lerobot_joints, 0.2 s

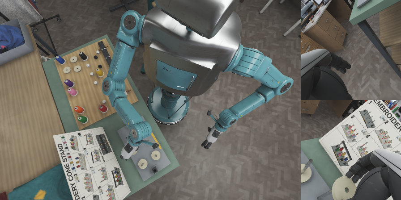R joints 59 8 -59 87 13 -101 73, 550 -53 145, -1 -1 -100, 94 -35 -1, 47, tips 15 12 125, 22 74 125, 4 75 126. L joints -31 52 -8 127 7 -48 48, 295 325 -14, 0 0 -100, -100 0 0, 96, tips 15 12 123, 21 -106 124, 4 -106 125. Torso joints 359. Base. Camera 477 44 928, -27 -15 -95, -41 91 -3
{"right_j1.pos": 58.5, "right_j2.pos": 8.1, "right_j3.pos": -59.0, "right_j4.pos": 87.2, "right_j5.pos": 13.4, "right_j6.pos": -100.8, "right_j7.pos": 73.1, "right_grip.pos": 49, "right_thumb_x.pos": 14.8, "right_thumb_y.pos": 12.4, "right_thumb_z.pos": 124.5, "right_index_x.pos": 21.8, "right_index_y.pos": 74.1, "right_index_z.pos": 125.4, "right_middle_x.pos": 4.5, "right_middle_y.pos": 75.3, "right_middle_z.pos": 125.7, "left_j1.pos": -31.4, "left_j2.pos": 51.9, "left_j3.pos": -8.1, "left_j4.pos": 127.4, "left_j5.pos": 6.7, "left_j6.pos": -47.8, "left_j7.pos": 47.6, "left_grip.pos": 100, "left_thumb_x.pos": 15.2, "left_thumb_y.pos": 11.9, "left_thumb_z.pos": 123.1, "left_index_x.pos": 21.2, "left_index_y.pos": -105.6, "left_index_z.pos": 124.3, "left_middle_x.pos": 4.1, "left_middle_y.pos": -106.2, "left_middle_z.pos": 125.3, "t1.pos": 359.4, "forward.pos": 0.0, "left.pos": 0.0, "turn_left.pos": 0.0}

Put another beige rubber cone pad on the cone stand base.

{"right_j1.pos": 58.2, "right_j2.pos": 7.9, "right_j3.pos": -60.9, "right_j4.pos": 85.3, "right_j5.pos": 13.5, "right_j6.pos": -97.0, "right_j7.pos": 73.4, "right_grip.pos": 34, "right_thumb_x.pos": 15.7, "right_thumb_y.pos": 24.8, "right_thumb_z.pos": 123.4, "right_index_x.pos": 21.2, "right_index_y.pos": 66.6, "right_index_z.pos": 124.0, "right_middle_x.pos": 4.3, "right_middle_y.pos": 71.1, "right_middle_z.pos": 124.7, "left_j1.pos": -31.4, "left_j2.pos": 51.9, "left_j3.pos": -8.0, "left_j4.pos": 127.4, "left_j5.pos": 6.8, "left_j6.pos": -47.8, "left_j7.pos": 47.6, "left_grip.pos": 100, "left_thumb_x.pos": 15.2, "left_thumb_y.pos": 11.9, "left_thumb_z.pos": 123.1, "left_index_x.pos": 21.2, "left_index_y.pos": -105.6, "left_index_z.pos": 124.3, "left_middle_x.pos": 4.1, "left_middle_y.pos": -106.1, "left_middle_z.pos": 125.3, "t1.pos": 359.2, "forward.pos": -0.1, "left.pos": 0.2, "turn_left.pos": 0.0}
